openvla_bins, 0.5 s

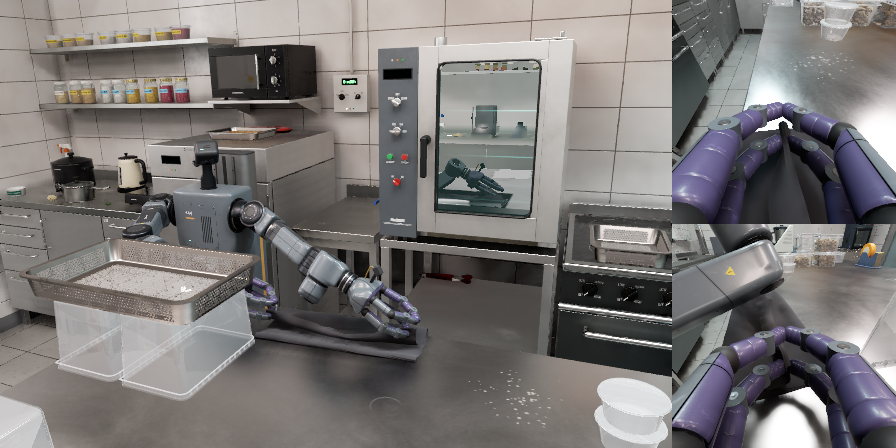R -187 236 1537, 81 38 -45, -56 24 -79, 0, tips 22 -5 176, 22 8 178, -22 12 177, -22 -6 176. L 188 261 1403, 81 54 -25, -44 26 -86, 0, tips 22 4 177, 22 -8 178, -22 -8 177, -22 10 177. Camera 705, -3 -96 -27

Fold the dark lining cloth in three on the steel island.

126 132 127 129 130 129 0 128 128 128 128 128 128 128 128 128 128 128 128 126 132 126 127 129 129 0 128 128 128 128 128 128 128 128 128 128 128 128
